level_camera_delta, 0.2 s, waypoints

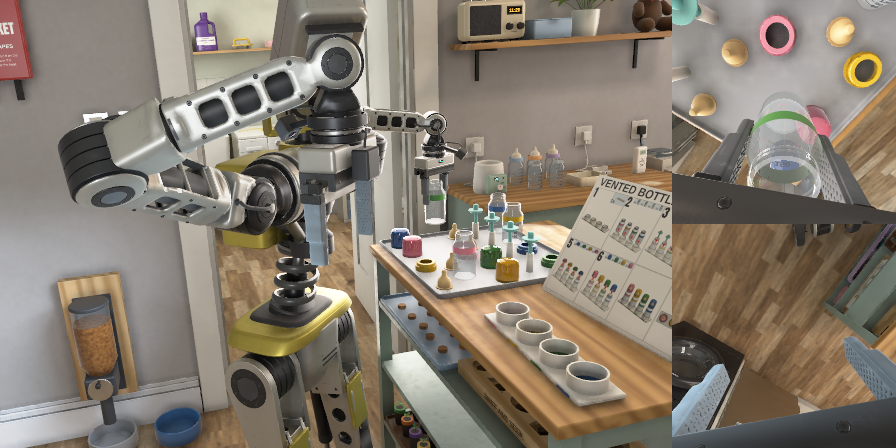R -4 230 713, 0 100 0, 48 0 88, 110. L 251 432 1663, 0 100 1, -79 1 -61, 57. Base. Camera 598, -2 28 96, 100 6 0

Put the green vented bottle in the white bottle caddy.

R500500500 L522468471499503500490 B500500500
